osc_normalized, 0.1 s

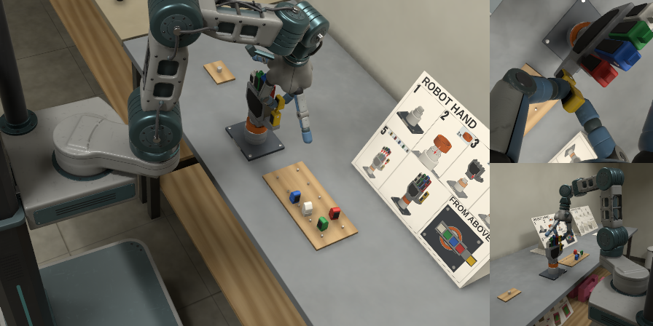R 506 -91 1052, 2 21 -98, 100 5 3, 13, tips 0 -15 156, 127 0 135, 0 17 156, -127 0 135. Base. Camera -135 -1031 2044, 35 58 -73, 90 -43 9

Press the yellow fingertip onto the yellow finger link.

[-0.015, 0.009, -0.013, 0.000, 0.000, 0.000, 1.00, 0.000, 0.000, 0.000, 0.000, 0.000, 0.000, 0.000, 0.000, 0.000, 0.000, 0.000, 0.000, 0.000, 0.000, 0.000]
